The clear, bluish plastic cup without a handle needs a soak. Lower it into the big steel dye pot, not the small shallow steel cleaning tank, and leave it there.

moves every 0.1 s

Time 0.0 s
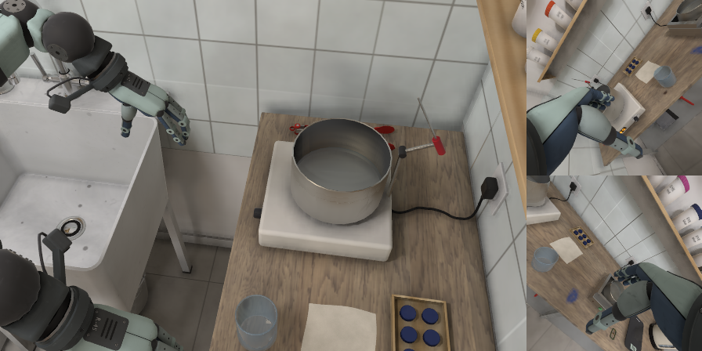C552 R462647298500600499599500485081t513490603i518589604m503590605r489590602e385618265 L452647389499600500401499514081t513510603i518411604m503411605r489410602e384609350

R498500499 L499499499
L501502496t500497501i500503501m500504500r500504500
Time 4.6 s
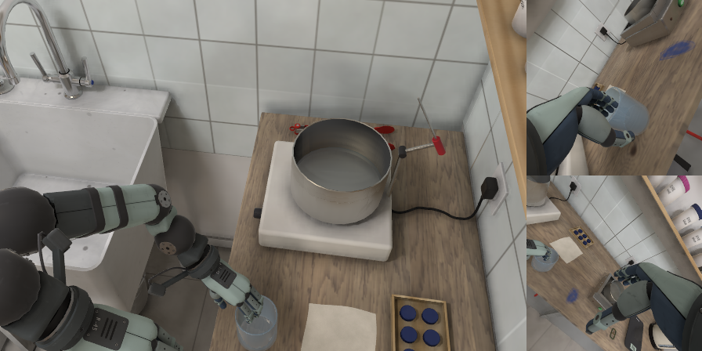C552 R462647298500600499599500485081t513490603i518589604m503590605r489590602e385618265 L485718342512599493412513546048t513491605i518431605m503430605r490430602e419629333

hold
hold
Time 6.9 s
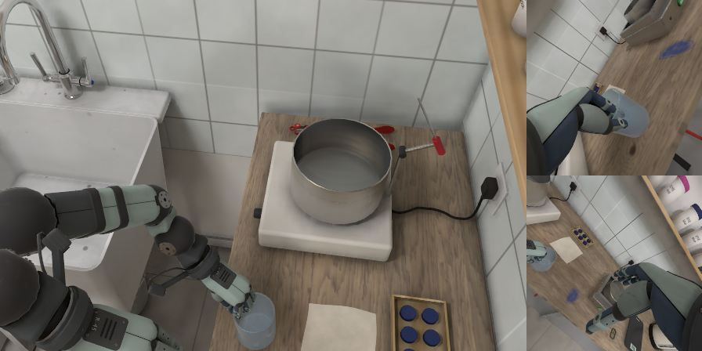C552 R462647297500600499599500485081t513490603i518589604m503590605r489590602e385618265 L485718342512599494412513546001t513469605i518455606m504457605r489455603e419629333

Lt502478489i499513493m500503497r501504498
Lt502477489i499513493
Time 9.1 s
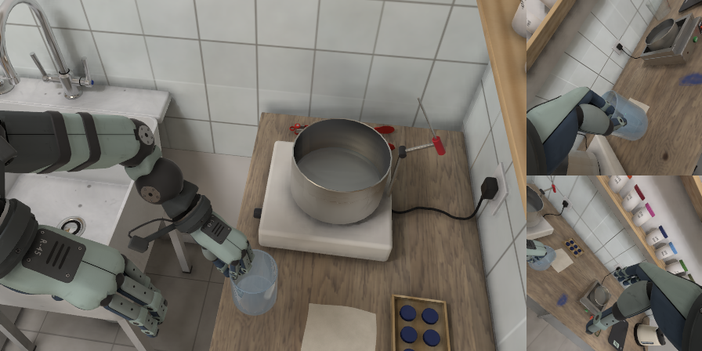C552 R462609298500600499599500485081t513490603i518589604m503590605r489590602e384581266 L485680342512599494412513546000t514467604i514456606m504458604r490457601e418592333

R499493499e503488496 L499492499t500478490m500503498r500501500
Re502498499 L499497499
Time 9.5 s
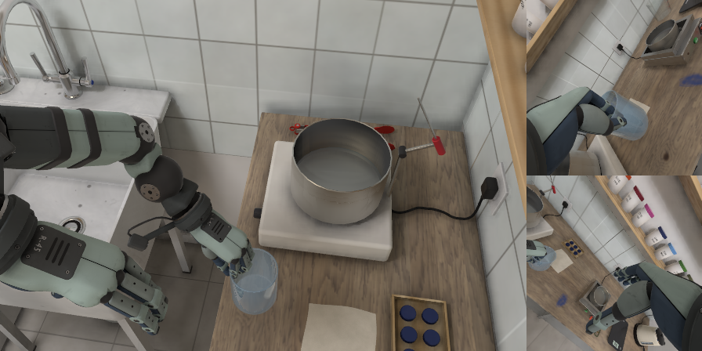C552 R462607298500600499599500485081t513490603i518589604m503590605r489590602e385578265 L485679342512599494412513546000t514467604i514456606m504458604r490457602e419590333

Lt499479490i502515493
hold
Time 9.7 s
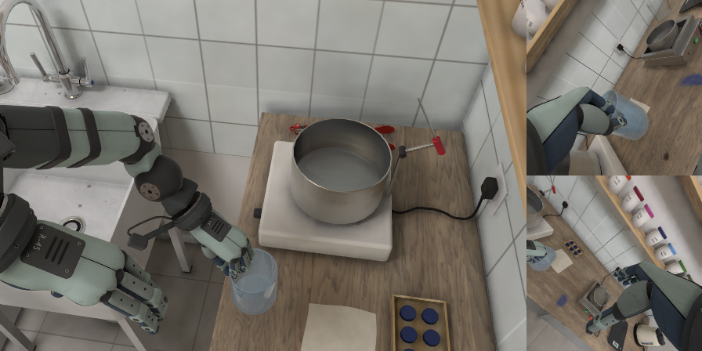C552 R462607298500600499599500485081t513490603i518589604m503590605r489590602e385578265 L485679342512599494412513546000t514467604i517456606m504458604r490456602e419590333

L500495501
R498499498 L502492505500498500500t497478490i498513494r500504498
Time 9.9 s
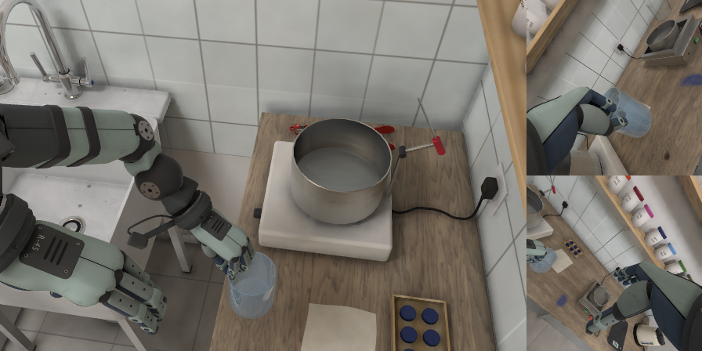C552 R462607298500600499599500485081t513490603i518589604m503590605r489590602e385578265 L486678343512599494412513546000t515468605i520457605m504458604r490454603e419589333

L503489509500496500500
L502488511500496500500
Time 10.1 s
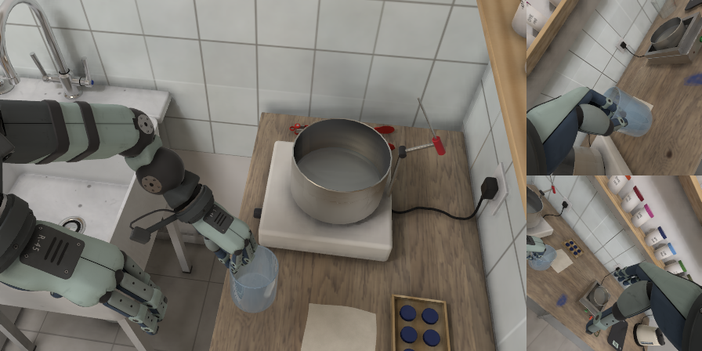C552 R462607298500600499599500485081t513490603i518589604m503590605r489590602e385578265 L486676345512599494411513543000t515468605i521458605m504458604r490454603e418589333

L504486513500496499500
L507486515500495499500
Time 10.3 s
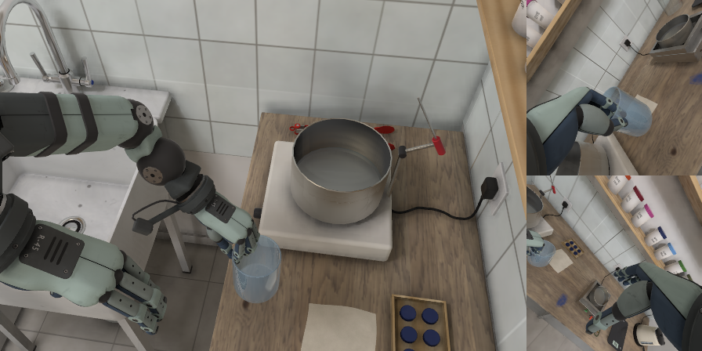C552 R462607298500600499599500485081t513490603i518589604m503590605r489590602e385578265 L488673348512599494409514540000t515469605i521458605m504458604r490454603e418588335

L509487517500494499500
L509487518500494500500
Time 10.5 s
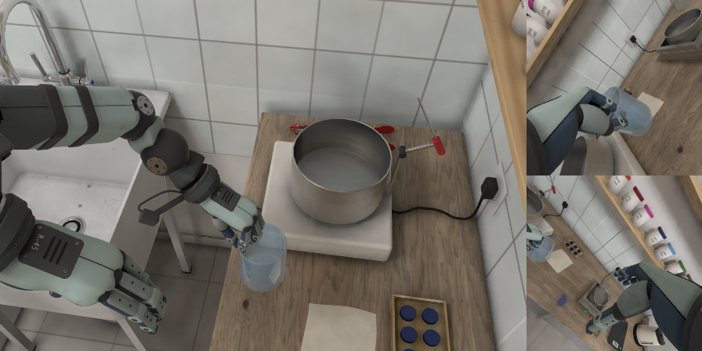C552 R462607298500600499599500485081t513490603i518589604m503590605r489590602e385578265 L490670352513599495408514536000t515469605i521458605m504458604r490454603e417587336

L510487520500493500500
L512488522500493499500
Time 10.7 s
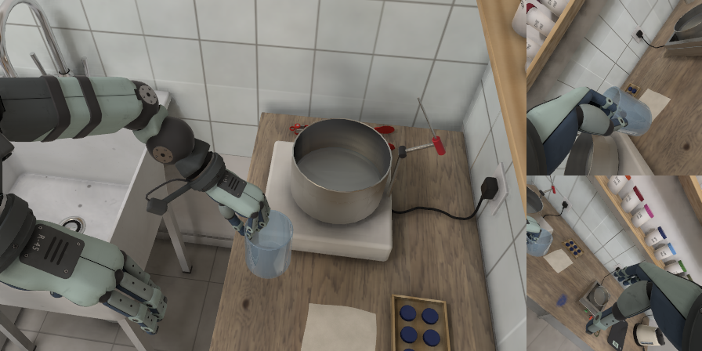C552 R462607298500600499599500485081t513490603i518589604m503590605r489590602e385578265 L493668357513599495406514531000t515469605i521458605m504458604r490454603e417587338

L513489522500493499500t497476489m500502499r500506497
L514490523501493500500
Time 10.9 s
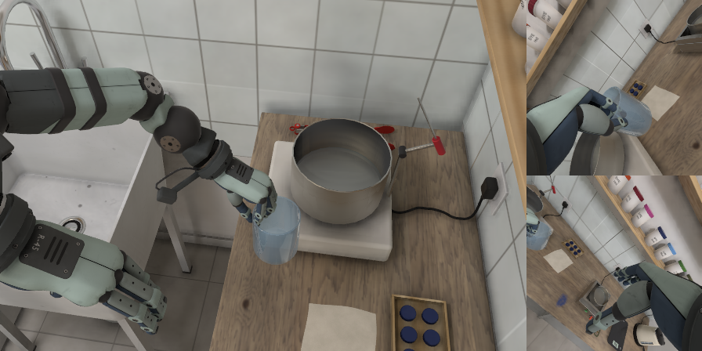C552 R462607298500600499599500485081t513490603i518589604m503590605r489590602e385578265 L496666362513599496404514526000t515469605i521458605m504458604r490454603e418587341

L515491523501493500500
L515491523500493499500
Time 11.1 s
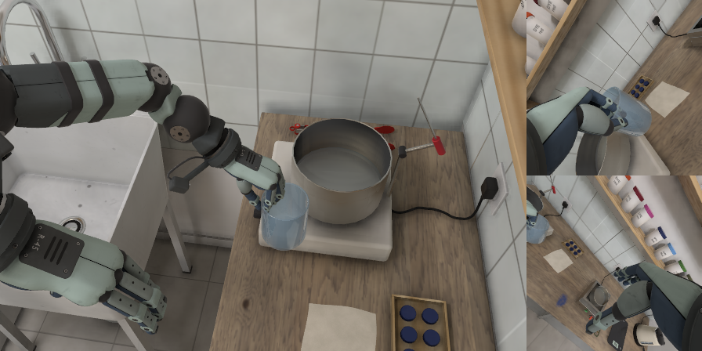C552 R462607298500600499599500485081t513490603i518589604m503590605r489590602e385578265 L499665366513599497403513522000t515469605i521458605m504458604r489455603e419588344

L516492523500492499500
L517494523500492499500
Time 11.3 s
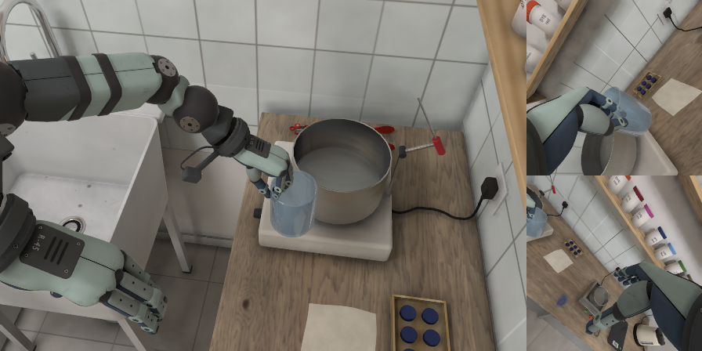C552 R462607298500600499599500485081t513490603i518589604m503590605r489590602e385578265 L504663372514599498402514515000t515469605i521458605m504458604r489455602e421589347

L517495523500492499500
L516495524500492499500
